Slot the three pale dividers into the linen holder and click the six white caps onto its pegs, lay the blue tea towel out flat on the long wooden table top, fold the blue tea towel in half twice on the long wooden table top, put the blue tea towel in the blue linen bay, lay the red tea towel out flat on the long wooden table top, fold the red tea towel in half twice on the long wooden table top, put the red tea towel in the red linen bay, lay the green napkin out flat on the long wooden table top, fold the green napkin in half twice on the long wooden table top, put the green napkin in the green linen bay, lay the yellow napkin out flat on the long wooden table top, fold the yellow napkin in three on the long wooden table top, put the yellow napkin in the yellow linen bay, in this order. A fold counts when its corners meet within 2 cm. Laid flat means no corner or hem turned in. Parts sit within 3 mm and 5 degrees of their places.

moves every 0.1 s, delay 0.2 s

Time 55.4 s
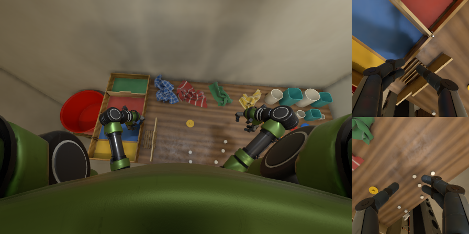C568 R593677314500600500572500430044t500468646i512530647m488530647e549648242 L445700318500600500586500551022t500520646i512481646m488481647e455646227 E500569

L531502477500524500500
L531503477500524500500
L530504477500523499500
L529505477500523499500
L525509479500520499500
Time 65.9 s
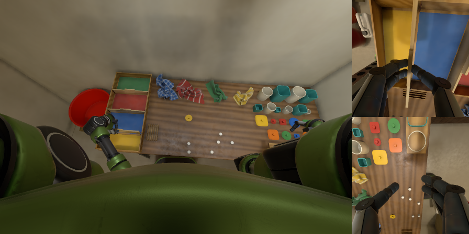C569 R654678295500600500503500400045t500468646i512530647m488530647e577652255 L405720314499600492507508599001t500508645i512490646m488490646e458653234 E500569

hold
hold
L500500499
hold
R499499498
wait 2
L500501499
L500502500
L500503501
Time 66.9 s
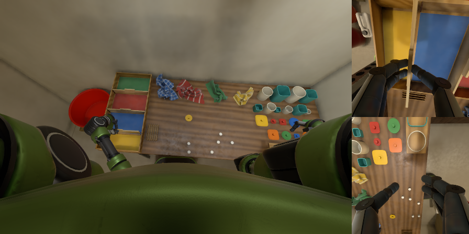C569 R654678295500600500503500400045t500468646i512530647m488530647e577652255 L405721314499600492506508600001t500508645i512490646m488490646e458653234 E500569

L500504501501501500500
L499505502
L499506501
L499505500
L500504499
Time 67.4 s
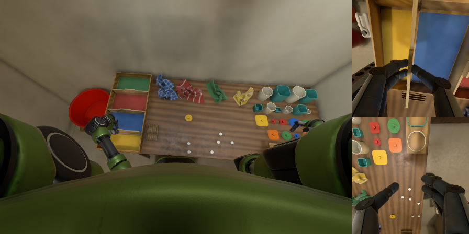C569 R654678295500600500503500400045t500468646i512530647m488530647e577652255 L405722314499600493506507600001t500508645i512490646m488490646e458653234 E500569

hold
L500501499
hold
hold
hold
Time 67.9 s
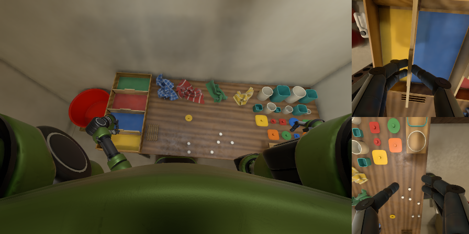C569 R654678295500600500503500400045t500468646i512530647m488530647e577652255 L405724314499600493507507600001t500508645i512490646m488490646e458653235 E500569

hold
L499500500
L499501500500501500500
L499503500
L500504500
L500506499
L500507499
L500508499
L499509499
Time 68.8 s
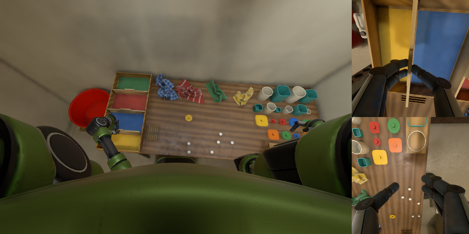C569 R654678295500600500503500400045t500468646i512530647m488530647e577652255 L405725315499600493508507599001t500508645i512490646m488490646e457653235 E500569

L498509500
L497508500t500480490i500520490
L497507500
L496506500
hold
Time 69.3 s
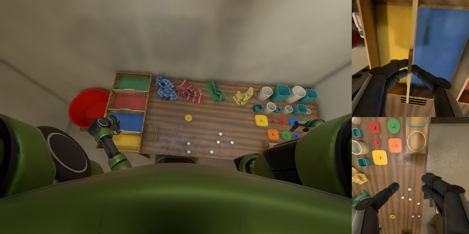C569 R654678295500600500503500400045t500468646i512530647m488530647e576652255 L405728315499600493507507599001t500508645i512490646m488490646e456653235 E500569

hold
L495501500
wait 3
L496501500
L497500499
L498500499
L499499499500500499500
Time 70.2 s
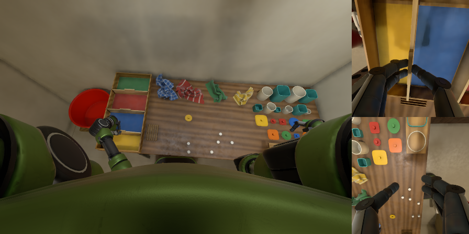C569 R654678295500600500503500400045t500468646i512530647m488530647e576652255 L405729315499600493507507599001t500509645i512490645m488490646e456653235 E500569

L499498499500500498500
L498496499500500497500
L498495498499500496500
L497494498499500495500
L497494499499500495500
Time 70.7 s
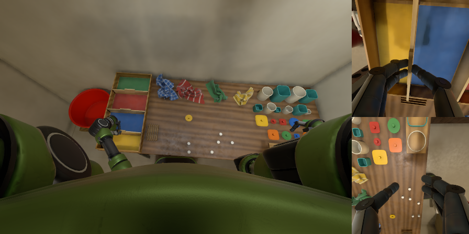C569 R654678295500600500503500400045t500468646i512530647m488530647e577652255 L406728315500600493507507599001t500509645i512490646m488490646e457653235 E500569

L497494499499500494500
L497493500500500494500
L497493499499500494500
L497494499499500494500
L498494499499500494500
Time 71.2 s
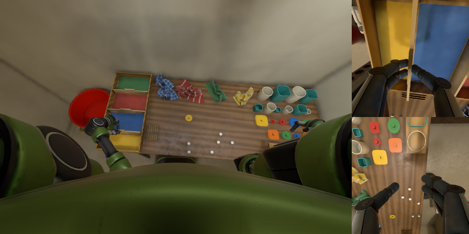C569 R654678295500600500503500400045t500468646i512530647m488530647e577652255 L405726314507599492508507599001t500509645i512490646m488490646e456653237 E500569

L498495499
L498495499500500497500
L498496499500500497500
hold
hold
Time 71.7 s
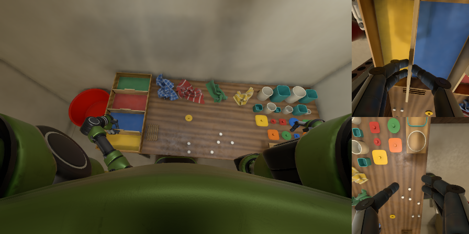C569 R654678295500600500503500400045t500468646i512530647m488530647e577652255 L405724314513599491508508599001t500509645i512490646m488490646e455654239 E500569

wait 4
L499499499
hold
hold
L499499499500500501500
hold
L500498499501500502500
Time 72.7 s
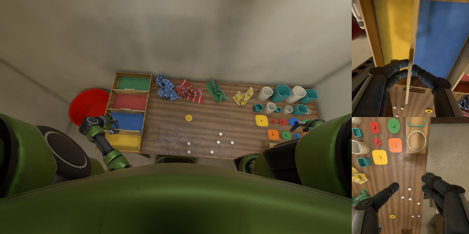C569 R654678295500600500503500400045t500468646i512530647m488530647e577652255 L405724314514599491508508599001t500509645i512490646m488490646e454654240 E500569

L500498500501499503500t500479489i500519491m500522488
L500497500501499504500
L500497500501499504500
L500497499501499504500
L500497500501499504500
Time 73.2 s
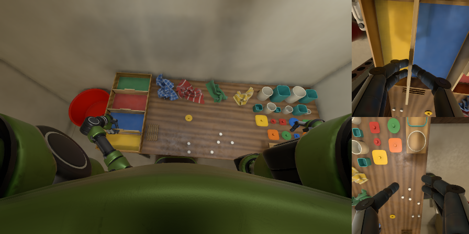C569 R654678295500600500503500400045t500468646i512530647m488530647e577652255 L405723315511599492507507599001t500509645i512490646m488491646e455653239 E500569

L500497499
L500498499501500502500
hold
L499499499500500501500
hold
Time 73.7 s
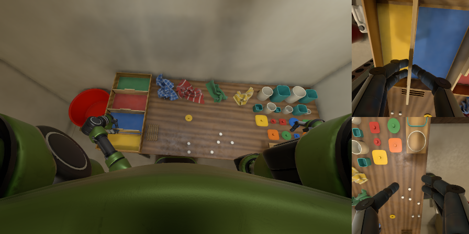C569 R654678295500600500503500400045t500468646i512530647m488530647e577652255 L405722315507600493506506600001t500509645i512490646m488491646e456653237 E500569

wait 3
L500500499
L500501499501500501500
hold
L501502499501501501500
L501502499
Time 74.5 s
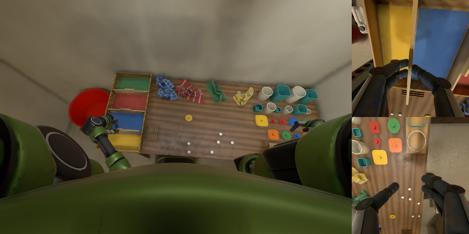C569 R654678295500600500503500400045t500468646i512530647m488530647e577652255 L405722315506600493506507600001t500509645i512490646m488491646e456653237 E500569

L501504499
L500505499
L499507499
L499507500
L499507499
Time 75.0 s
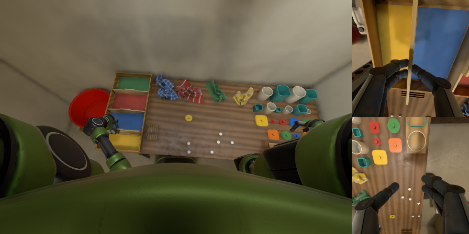C569 R654678295500600500503500400045t500468646i512530647m488530647e577652255 L405723315505600494507506600001t500509645i512490646m488491646e457653236 E500569

L499506499
L499505499
L499504499
hold
hold
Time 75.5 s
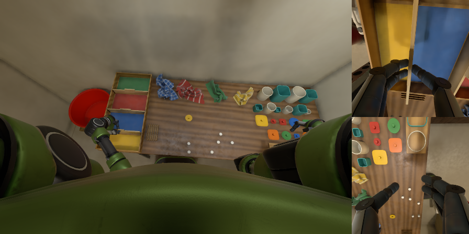C569 R654678295500600500503500400045t500468646i512530647m488530647e577652255 L405726315505600494507506600001t500509645i512490646m488491646e457653237 E500569

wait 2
L500501499
L500502499
L500505499
L500507499
L500509499
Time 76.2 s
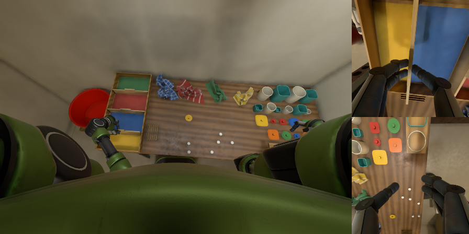C569 R654678295500600500503500400045t500468646i512530647m488530647e577652255 L405727315505600494507506600001t500509645i512490646m488491646e456653237 E500569

L500510499
L499511499
L499511499
L499511499
L499511499
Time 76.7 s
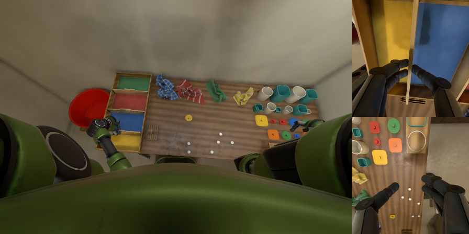C569 R654678295500600500503500400045t500468646i512530647m488530647e577652255 L405731315505600494507506600001t500509645i512490646m488491646e456653237 E500569

L499512499
L500512499
L500512499
L500510499
L499508499
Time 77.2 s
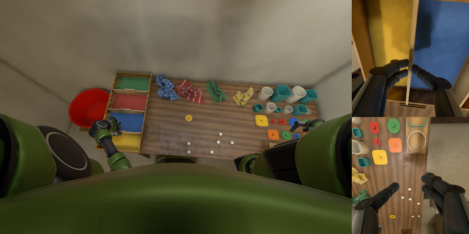C569 R654678295500600500503500400045t500468646i512530647m488530647e577652255 L405735315505600494507506600001t500509645i512490646m488491646e455653238 E500569

L499506499
hold
L499505499
L499505499500500500500
hold
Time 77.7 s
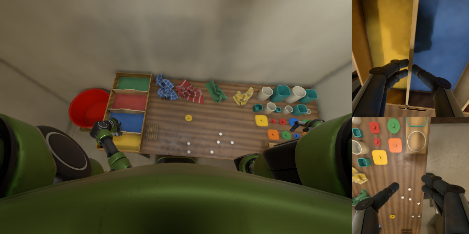C569 R654678295500600500503500400045t500468646i512530647m488530647e576652255 L405737315505600494507506600001t500509645i512490646m488491646e454654239 E500569

hold
Lt500484492i500514494m500516492
Lt500494498i500505498m500506498
Lt500501500i500499500m500499500
Lt500502500i500498500m500498500
Lt500503500i500497500m500497500
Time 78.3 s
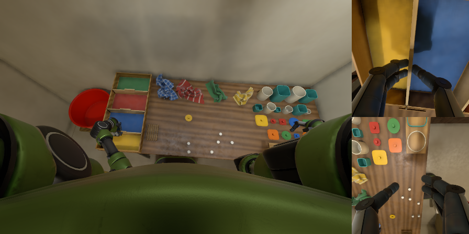C569 R654678295500600500503500400045t500468646i512530647m488530647e576652255 L405738315504600494507505600003t500509645i512489646m488490646e454654239 E500569

Lt500504500i500496500m500496500
Lt500514499i500488500m500488500
Lt500517500i500485501m500485501
Li500488501
Lt500507500
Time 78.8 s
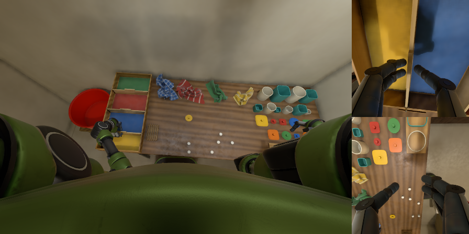C569 R654678295500600500503500400045t500468646i512530647m488530647e577652255 L405739315505600494507506600021t500519645i512481646m488482646e455654239 E500569

hold
hold
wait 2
L500495499
L500489500
L500479500
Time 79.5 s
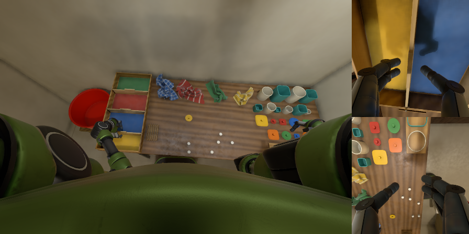C569 R654678295500600500503500400045t500468646i512530647m488530647e577652255 L405739315505600494507506600040t500529645i512472647m488472647e455654239 E500569

L502471500500501500500
L507467500500504500500
L515466501501508500500
L526470503501513500500
L535474506502517500500
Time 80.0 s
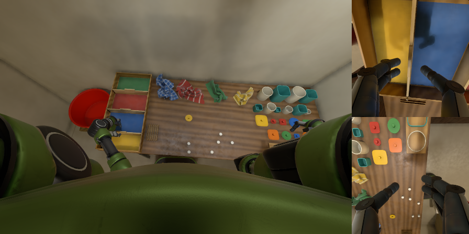C569 R654678295500600500503500400045t500468646i512530647m488530647e577652255 L406730315504600494509505599040t500529645i512472647m488472647e456653237 E500569

L542478508502520500500
L545480509502522500500
L547481509502523500500
L548482507502524500500
L547481507503524500500
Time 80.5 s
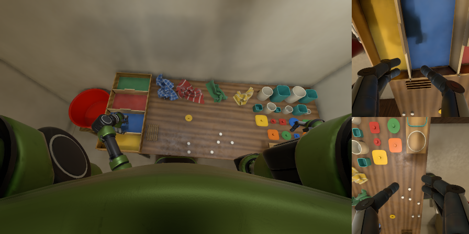C569 R654678295500600500503500400045t500468646i512530647m488530647e577652255 L420720318502600495532504595040t500529645i512472647m488472647e457652231 E500569

L547481507503524500500
L548481507503524499500
L550481507502524499500
L551482504502523499500
L553484499501522500500
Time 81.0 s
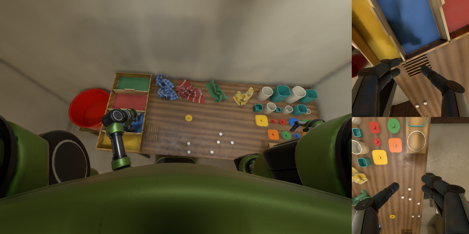C569 R654678295500600500503500400045t500468646i512530647m488530647e577652255 L439713322500600498561501580040t500529645i512472647m488472647e454651226 E500569

L555485492501521499500
L558486486501521499500
L560486482501520499500
L561486479500519499500
L561486478500519499500
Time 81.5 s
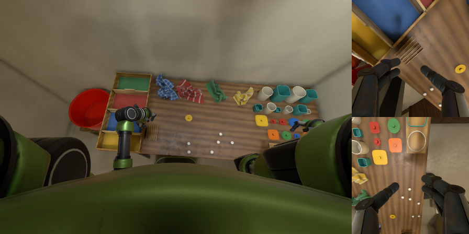C569 R654678295500600500503500400045t500468646i512530647m488530647e577652255 L460707321499600500581501558040t500529645i512472647m488472647e448651224 E500569

L560487477499519499500
L560487478500519499500
L561486479500519499500
L562486480500519499500
L563486480499519499500
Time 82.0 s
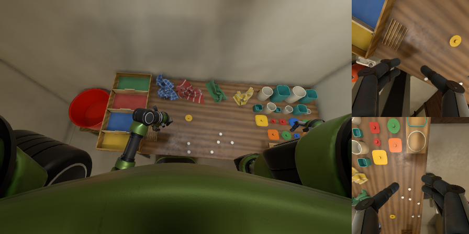C569 R654678295500600500503500400045t500468646i512530647m488530647e577652255 L484702313499600500593501536040t500529645i512472647m488472647e439651225 E500569

L563486479499519499500
L562486478499519499500
L560487478499519499500
L556488479499517499500
L546490483499514499500
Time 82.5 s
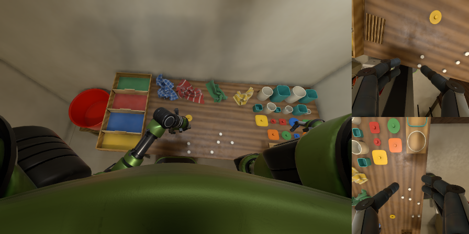C569 R654678295500600500503500400045t500468646i512530647m488530647e577652255 L508696305499600500599501511040t500529645i512472647m488472647e437653236 E500569

L534493487500510499500
L520495492500506499500
hold
hold
hold
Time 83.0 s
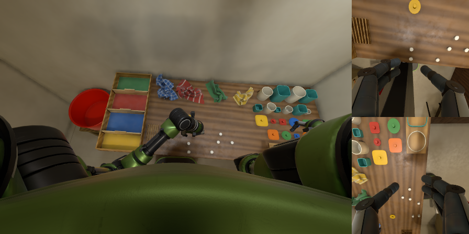C569 R654678295500600500503500400045t500468646i512530647m488530647e576652255 L524693300499600500600501495040t500529645i512472647m488472647e442654245 E500569

hold
hold
R499500499 L499501499
R499504499e500505500 L499505499e500505500
R499511499e500512500 L499511499e500512500
R499518499e500520500 L499519499e500520500
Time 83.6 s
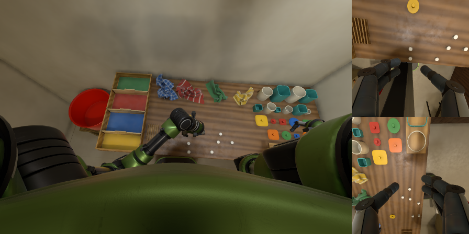C569 R654678295500600500503500400045t500468646i512530647m488530647e576652255 L524693300500600500600500494040t500529645i512472647m488472647e443654245 E500569

R499525499e499525500 L499526499e500525500
R499532499e498528500 L499532499e499528499
R499533499e498529500 L499534499e499529499
R499532499e498530500 L499532499e500529500
R499529499e499529500 L499530499e500529500
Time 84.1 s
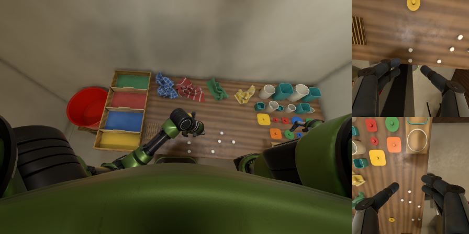C569 R651679293500600500502500400045t500468646i512530647m488530647e573651254 L521694300500600500600501494040t500529645i512472647m488472647e440653245 E500569

R499529499e499529500 L499529499e500529500
R499527499e500529500 L499528499e500529500
R499528499e500529500 L499528499e500529500
R499528499e500529500 L499528499e500529500
R499527499e500529500 L499527499e500529500
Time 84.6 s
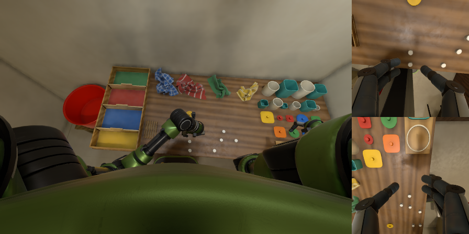C568 R653678297500600500503500400045t500468646i512530647m488530647e575650257 L523694302500600500600500494040t500529645i512472647m488472647e442652247 E500569

R499527499e500529500 L499527499e500529500
R499528499e500529500 L499529499e500529500
R499528499e500529500 L499529499e500529500
R499528499e500529500 L499529499e500529500
R499527499e500529500 L499528499e500529500
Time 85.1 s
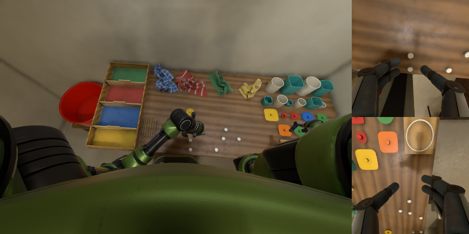C569 R653681291500600500501500400045t500468646i512530647m488530647e575653252 L524697299500600500600500493040t500529645i512472647m488472647e441655245 E500569

R499527499e500529500 L499528499e500529500
R499526499e500529500 L499526499e501529500
R499522499e501529501 L499522499e501529501
R499516499e502523501 L499516499e501524501
hold
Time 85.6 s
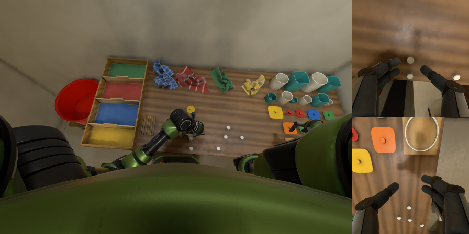C569 R651679291500600500501500400045t500468646i512530647m488530647e572650253 L521694299500600500600500492040t500529645i512472647m488472647e439652246 E500569

hold
R499501499
L499501499
hold
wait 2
L500503499
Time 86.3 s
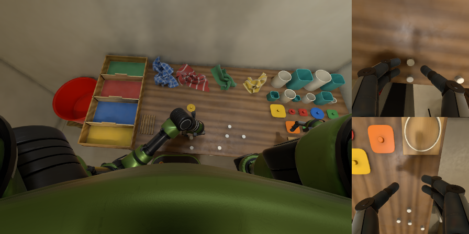C569 R651674291500600500502500400045t500468646i512530647m488530647e573648252 L521689298500600500600500493040t500529645i512472647m488472647e439650243 E500569

L500506497
L499511496
L499515494
L499518494
L500520494
L500519495
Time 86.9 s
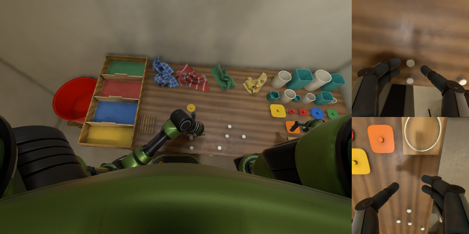C569 R651674291500600500502500400045t500468646i512530647m488530647e573648252 L521692297500600500600501493040t500529645i512472647m488472647e439650243 E500569

L500517496
L500515497
L499513498
L499510499
L499507499
